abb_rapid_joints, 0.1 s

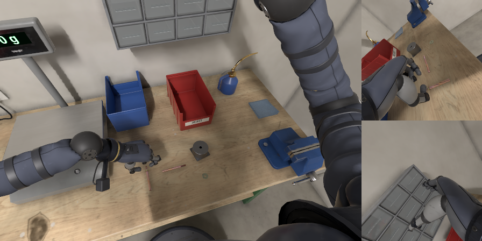R joints 58 43 -24 128 12 -91 126, 585 -260 550, 90 41 -13, 42 -91 5, 96, tips 15 -12 123, 21 106 124, 4 106 125, -13 107 122, -28 104 102. L joints 58 42 -87 114 73 -44 -17, 383 27 66, -3 -5 -100, -8 100 -5, 14, tips 17 -26 107, 17 -68 108, 6 -43 74, -10 -40 66, -21 -39 59. Torso joints 742. Camera 122 -21 645, 58 -17 -80, -28 -96 0
T_ROB_R: MoveAbsJ [58.1,43.0,-24.4,128.5,11.7,-91.2,126.2], vmax, fine, tool0;
T_ROB_R: g_MoveTo 96.0;
T_ROB_R: Set_thumb [14.9,-12.0,123.1];
T_ROB_R: Set_index [21.1,105.6,124.2];
T_ROB_R: Set_middle [3.9,106.3,125.3];
T_ROB_R: Set_ring [-12.6,106.7,121.6];
T_ROB_R: Set_little [-28.2,104.3,102.2];
T_ROB_L: MoveAbsJ [57.9,41.9,-87.5,113.9,73.3,-44.2,-17.4], vmax, fine, tool0;
T_ROB_L: g_MoveTo 14.2;
T_ROB_L: Set_thumb [16.9,-26.2,106.6];
T_ROB_L: Set_index [17.3,-67.6,107.6];
T_ROB_L: Set_middle [5.9,-43.3,73.8];
T_ROB_L: Set_ring [-10.2,-40.2,65.7];
T_ROB_L: Set_little [-21.3,-39.4,59.3];
Set_torso [741.8];

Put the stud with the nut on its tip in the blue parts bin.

T_ROB_R: MoveAbsJ [58.1,43.0,-24.4,128.4,11.7,-91.2,126.2], vmax, fine, tool0;
T_ROB_L: MoveAbsJ [58.3,40.2,-89.0,113.5,71.1,-46.3,-18.1], vmax, fine, tool0;
T_ROB_L: g_MoveTo 14.5;
T_ROB_L: Set_thumb [16.7,-25.8,106.2];
T_ROB_L: Set_index [17.2,-67.9,107.6];
T_ROB_L: Set_middle [5.9,-43.4,73.9];
T_ROB_L: Set_ring [-10.3,-40.3,65.7];
T_ROB_L: Set_little [-20.9,-39.4,59.1];
